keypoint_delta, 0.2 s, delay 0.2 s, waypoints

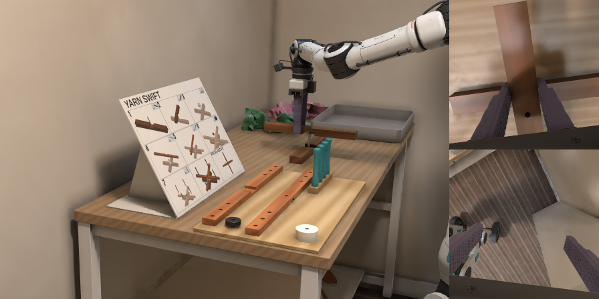R 953 126 2110, 0 100 0, 86 0 51, 128. L 253 435 1952, 0 100 0, 39 0 92, 40. Base. Camera 512, 1 25 97, 100 -2 0

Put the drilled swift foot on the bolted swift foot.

R500500500500500500500500500 L494508497504499495512502515
